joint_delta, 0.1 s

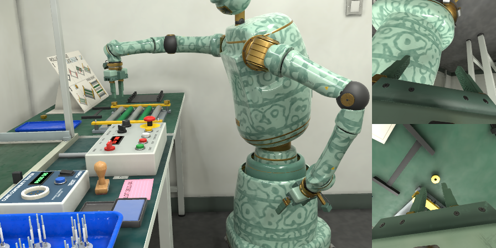R joints 111 40 -95 67 127 -107 103, 654 -318 838, 0 0 -100, -67 -74 0, 36. L joints -49 43 -19 96 141 -21 30, 28 258 485, 23 -59 -77, 93 37 -1, 110. Torso joints 166. Base. Camera 547 1545 1165, -11 -96 -25, -99 12 -4

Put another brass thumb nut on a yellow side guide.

R480505506497481517466500 B500500500
